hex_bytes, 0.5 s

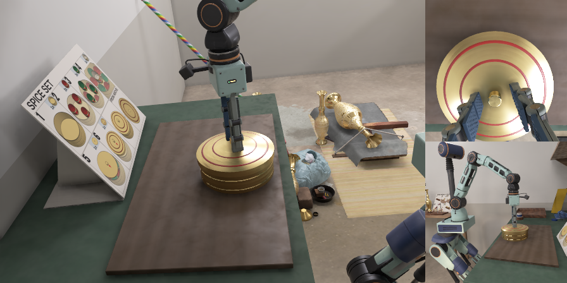R -9 459 807, 0 100 0, -21 0 98, 44. Camera 567, -6 50 86, 99 12 0

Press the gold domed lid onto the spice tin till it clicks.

7FB7F46F48008007FFAEE
